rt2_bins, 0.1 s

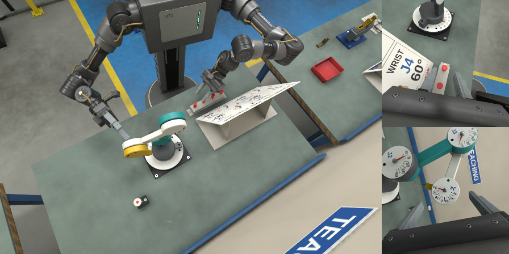R 546 -388 258, 91 42 0, 0 0 100, 110. L 432 -10 127, 18 -58 -79, -97 -24 -5, 40. Base. Camera 843 -278 965, -31 18 -93, 35 93 7

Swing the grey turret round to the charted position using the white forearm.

0 128 128 128 128 128 128 0 128 126 126 130 132 142 162 128 128 128
